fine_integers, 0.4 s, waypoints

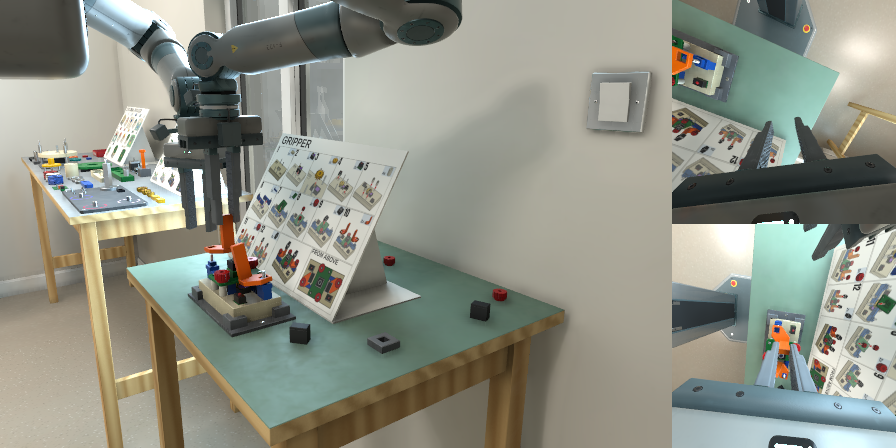R 333 19 154, 0 0 -100, 100 0 0, 19. L 360 222 92, 0 0 -100, -51 86 0, 40. Base. Camera -1 -801 367, 55 80 -25, 83 -56 0
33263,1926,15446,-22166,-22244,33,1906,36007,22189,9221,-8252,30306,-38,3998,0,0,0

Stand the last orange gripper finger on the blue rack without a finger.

33150,1953,14556,-22145,-22228,4,1327,36038,22112,9289,-8218,30348,-98,3998,-9,5,0
